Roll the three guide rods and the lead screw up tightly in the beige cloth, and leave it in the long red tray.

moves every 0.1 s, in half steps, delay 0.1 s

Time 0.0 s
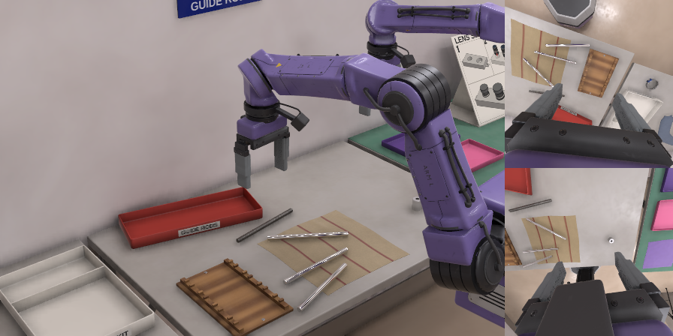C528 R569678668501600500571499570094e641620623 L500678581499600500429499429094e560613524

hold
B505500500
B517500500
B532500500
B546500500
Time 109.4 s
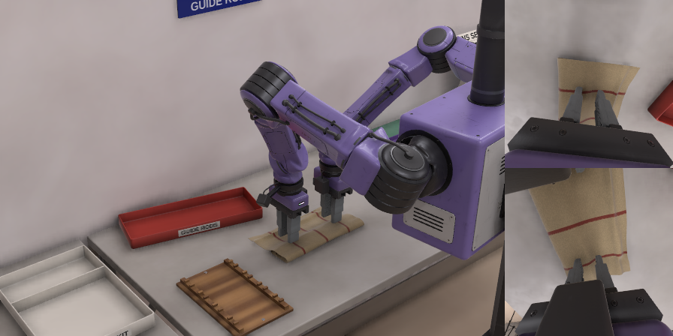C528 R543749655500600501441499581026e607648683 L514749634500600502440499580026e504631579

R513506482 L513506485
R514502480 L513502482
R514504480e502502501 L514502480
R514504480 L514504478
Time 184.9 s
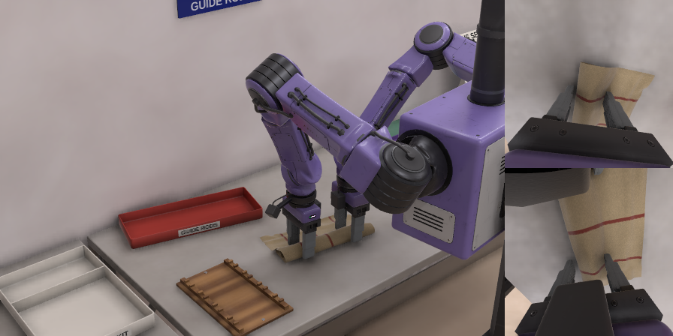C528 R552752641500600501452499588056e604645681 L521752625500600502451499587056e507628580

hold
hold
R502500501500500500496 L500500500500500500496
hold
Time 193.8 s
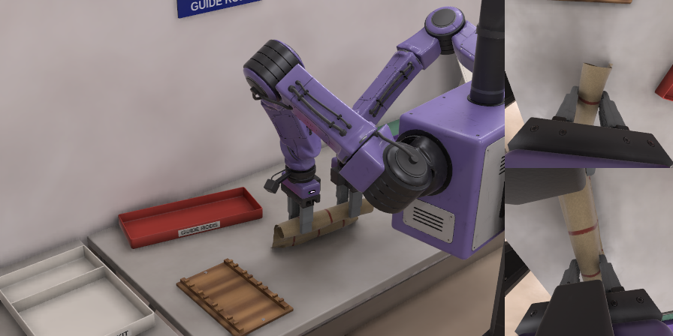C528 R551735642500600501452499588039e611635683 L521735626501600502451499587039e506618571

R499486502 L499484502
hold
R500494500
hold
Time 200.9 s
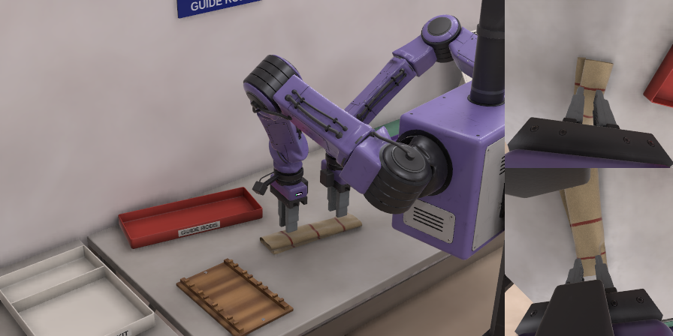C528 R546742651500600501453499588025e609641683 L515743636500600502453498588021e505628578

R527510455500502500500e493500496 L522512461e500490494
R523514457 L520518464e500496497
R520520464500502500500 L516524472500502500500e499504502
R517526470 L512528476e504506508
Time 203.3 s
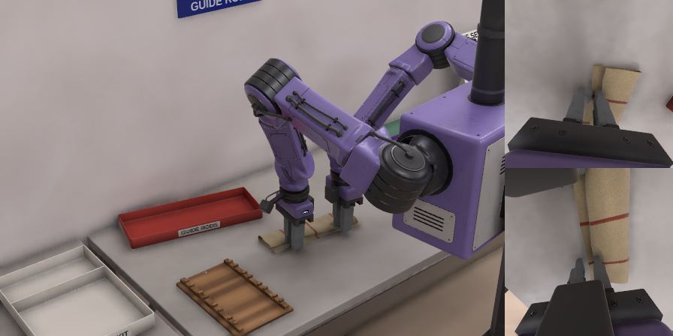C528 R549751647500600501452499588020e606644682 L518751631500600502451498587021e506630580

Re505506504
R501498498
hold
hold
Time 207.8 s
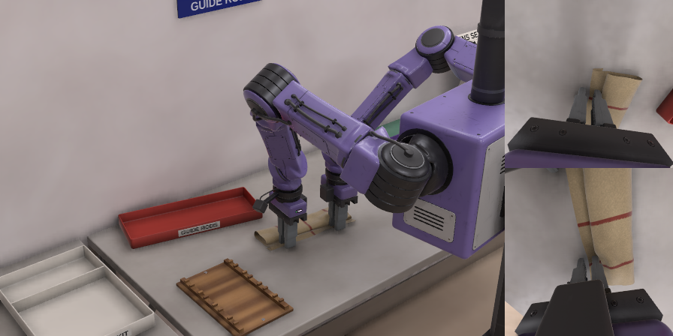C528 R546753652500600501452499588014e606647683 L514753634500600502448498586015e505633581

R497502503 L496500505
R499502504 L496500505500500500497
R499502504 L496502505
R498502506500500500496 L498502506500500500497
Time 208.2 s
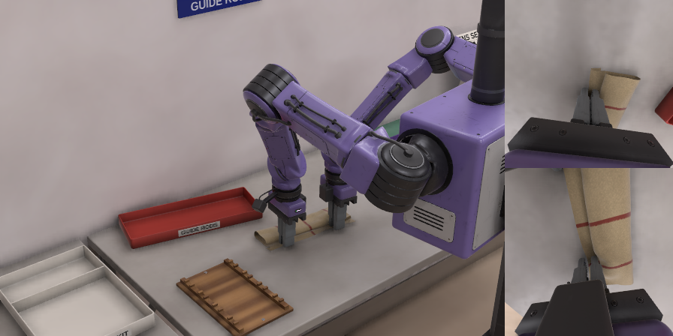C528 R546753653500600501452499588011e606648683 L513753635500600502448498586007e505634581

R498502506 L498502506
R499502504500500500495 L498500506
R498502506
L496500505
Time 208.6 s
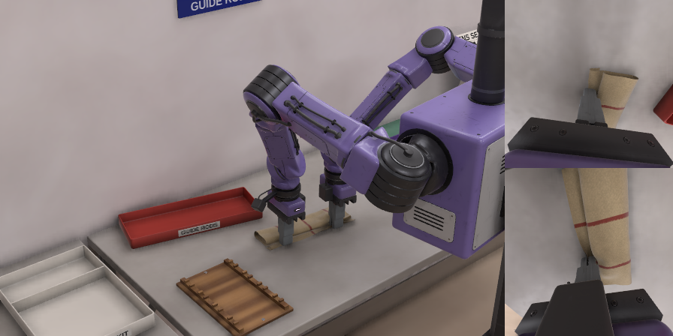C528 R545753653500600501452499588002e606648683 L513753636500600502448498586000e505634581

R496502505
hold
R499500502
R500496500 L500496500e495502493
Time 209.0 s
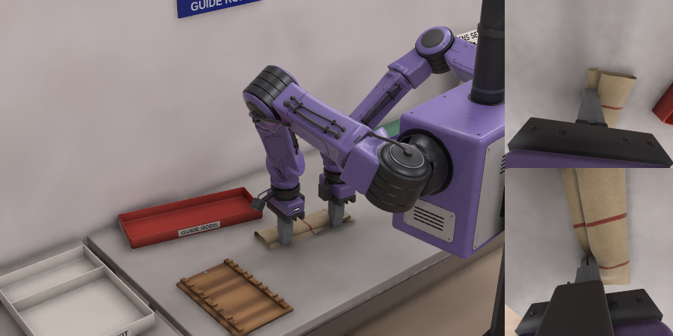C528 R545753654500600501452499588002e606648683 L512753636500600502448498586000e505634581

R501492498 L501494498
R502490494 L504490495
R504488493 L505490494
R504490493 L505490494
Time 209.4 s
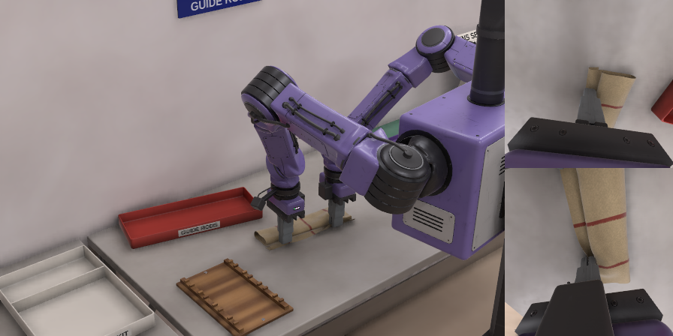C528 R545752653500600501452499588002e607647683 L513751636500600502448498586000e505633580

R504494495
hold
hold
hold
L498496496505500504509
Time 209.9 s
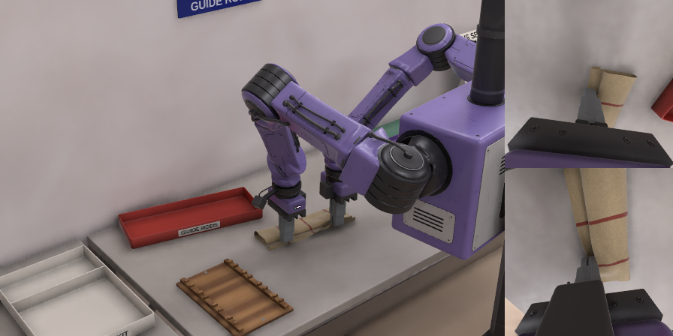C528 R546751653500600501452499588002e607646683 L513751635500600502448498586000e505633580

L497496495510500506519
L496496492514500509500
L496500492515500507500
R500498500
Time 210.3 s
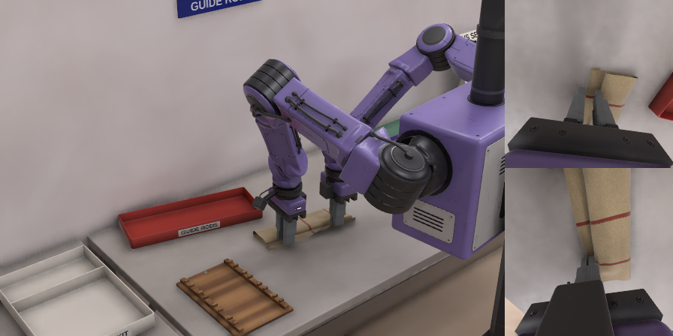C528 R546751653500600501452499588002e607646683 L512750634496600508448492585019e507629580

L498500496506500502500
hold
hold
L502500501
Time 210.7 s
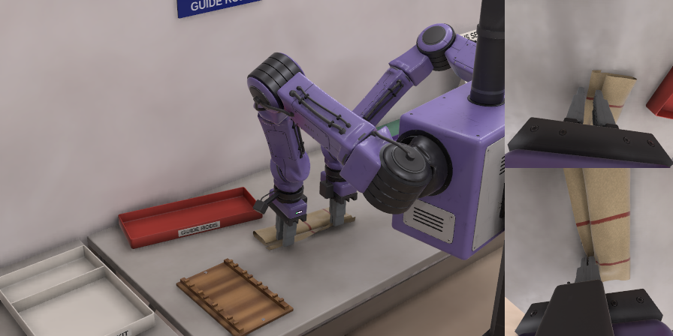C528 R546751653500600501452499588002e607646683 L512750634495599511449488585019e507627580

L502500501500500500505
L502506501498500499500
L503510503497500497497
L502512504494500498500
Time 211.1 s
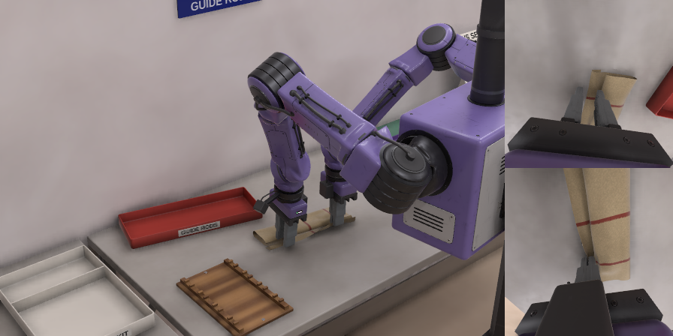C528 R546751653500600501452499588002e607646683 L512751634495599511449488585024e507628580

L502512504494500498500
L502510501
hold
L500504500
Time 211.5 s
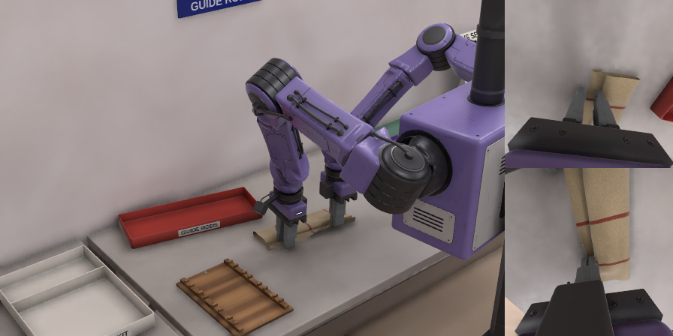C528 R546751653500600501452499588002e607646683 L513753634496600508449491585021e506631581

L500502500500500500497
L499502502
L496502505500500500496
hold
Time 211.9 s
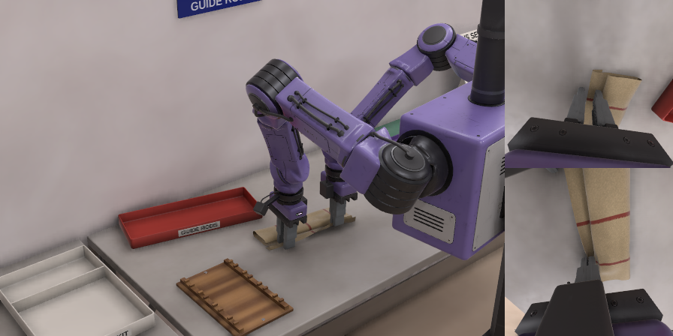C528 R546751653500600501452499588002e607646683 L513753634496600508449492585014e506631581

L496502505500500500496
L499502504
L499502504500500500497
L499502504
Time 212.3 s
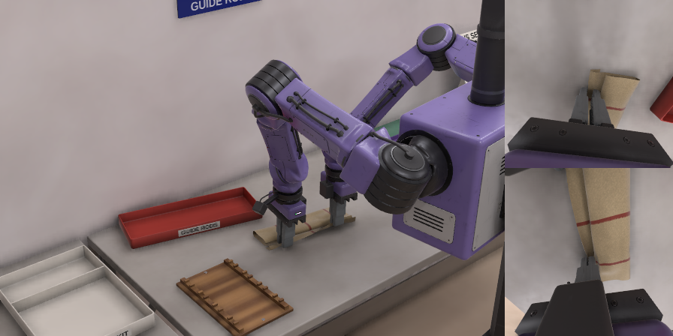C528 R546751653500600501452499588002e607646683 L512753635496600508448491585010e506631581

L498504506500500500497
L498502506
L495508503
L495508503
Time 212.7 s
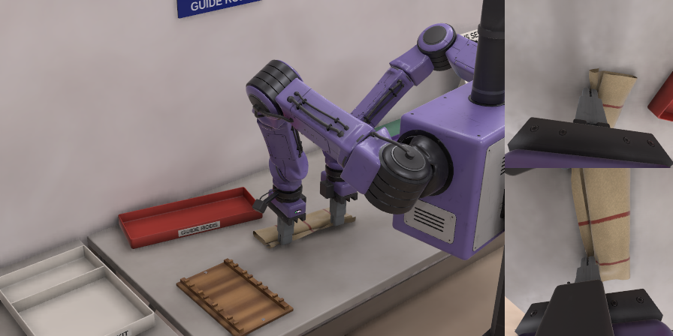C528 R546751653500600501452499588002e607646683 L512752636496600508448491585002e506632581

L493506502
L496504502500500500500
hold
L498502499498500499500
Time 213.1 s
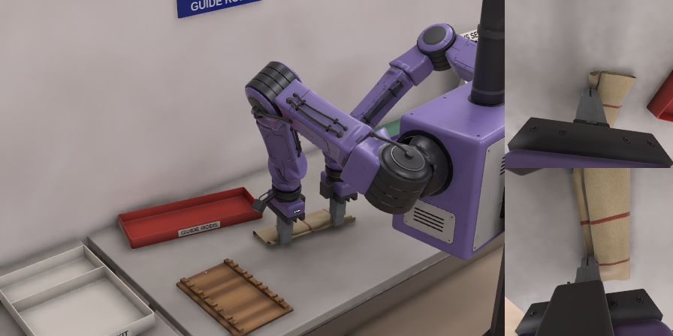C528 R546751653500600501452499588002e607646683 L512752637497600508448491585002e506632581

L500500497497500497500
L500496494494500498500
L501494493493500496500
L502492491493500496500
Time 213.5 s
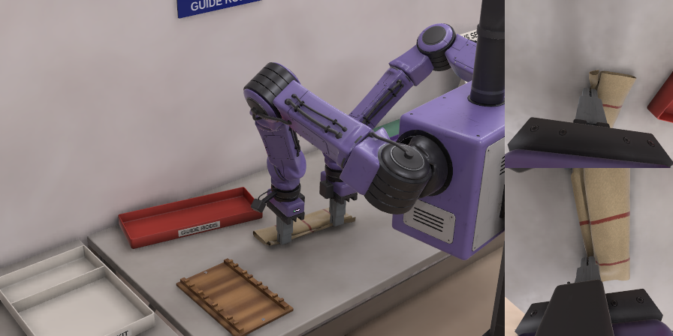C528 R546751653500600501452499588002e607646683 L512752637498600507448493585002e505633581

L504490493493500496500
hold
hold
hold
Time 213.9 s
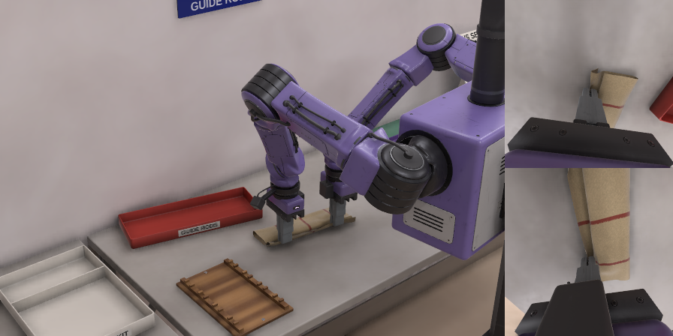C528 R546751653500600501452499588002e607646683 L512751635500600502448498586002e504633580

L500500500
hold
R501500498
R503500497 L503500497
R504502493 L504500493
R506502490 L506500490
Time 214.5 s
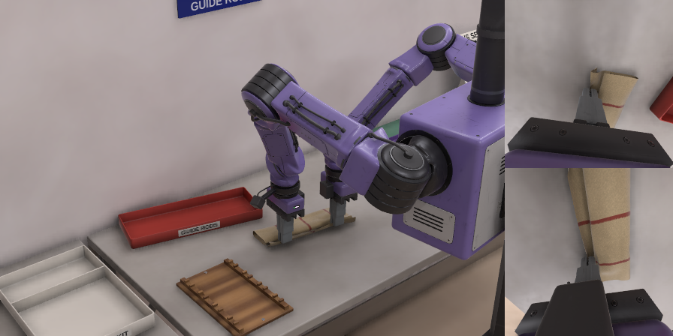C528 R546751652500600501452499588002e607646683 L512751635500600502448498586002e505632580

R507500485 L506500487
R511498483 L509500484
R513498482 L510500482
R514500480 L514500480
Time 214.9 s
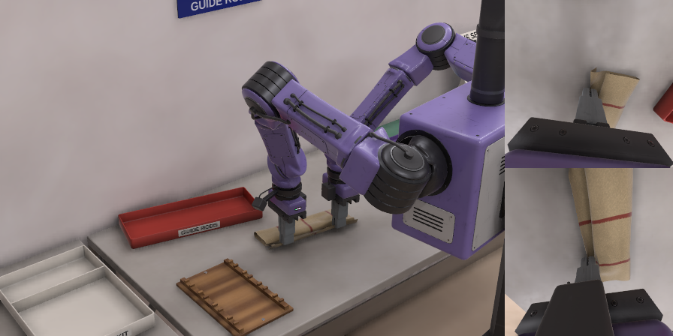C528 R547751650500600501452499588002e606645682 L514751633500600502448498586002e505631579

R512500479e500500500 L515500479
R514500478 L515500476
R513498475 L515500473
R516500474 L516500472
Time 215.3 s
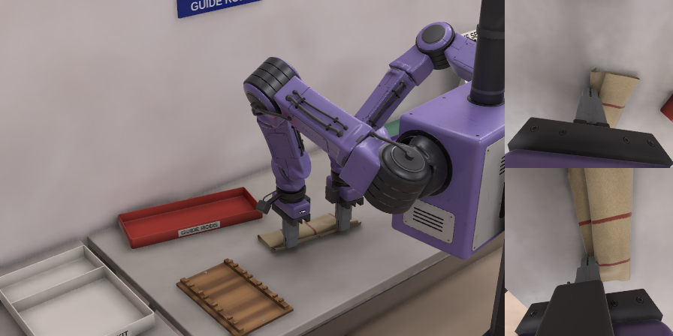C528 R549751647500600501452499588002e606645682 L516751630500600502448498586002e506629579

R516500472 L516498472
R517500470 L517498470
R519500469 L519500469e501488496
R519500469 L519500469e501488496
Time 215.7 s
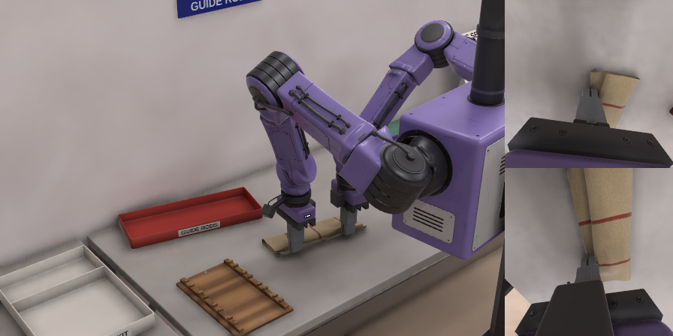C528 R552751642500600501452499588002e605644681 L518751625500600502448498586002e507626579

R518500466e495500496 L520500467e505486497
R518500466 L518500466e510484501
R521500466 L520502464e513484503
R521500466 L518502466e515484504
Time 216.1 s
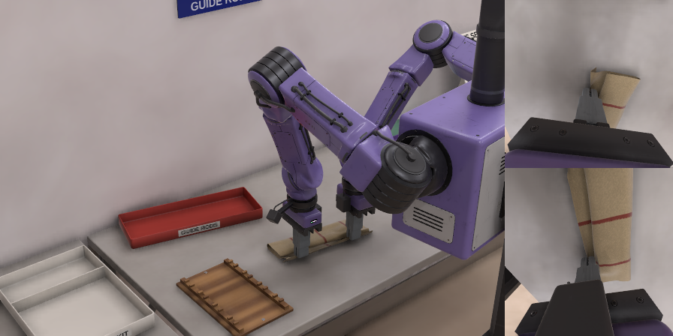C528 R555751637500600501452499588002e604643680 L522751619500600502448498585002e508624579

R521500466 L518504466e518484507
R520500467 L518502466
R520500467 L520500467
R521500466 L521500468
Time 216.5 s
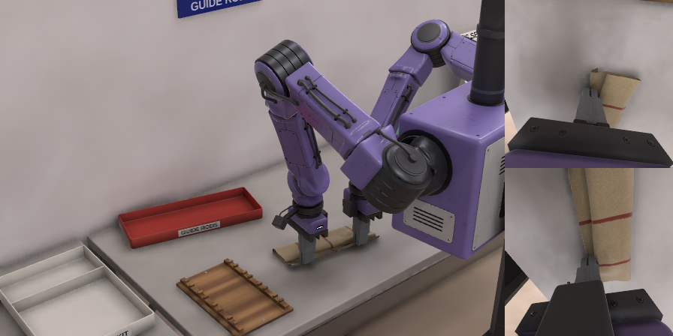C528 R559751630500600501452499588002e602642679 L525751613500600502448498586002e512620580

R521500466 L520500467
R521500466 L520502467
R520502467 L520502467
R520500467e491502495 L520502467
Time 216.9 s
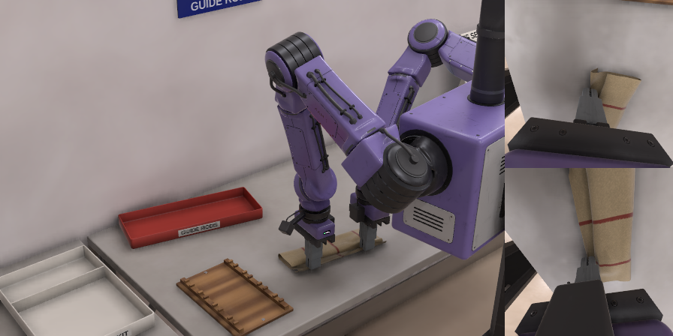C528 R562751625500600501452499588002e600641677 L528752608500600502448498586002e516618582

R520500470e493504496 L520500467
R520500470e491502492 L520500470e537488518
R519500471 L517500470e532492514
R516500472 L517502470e525494511
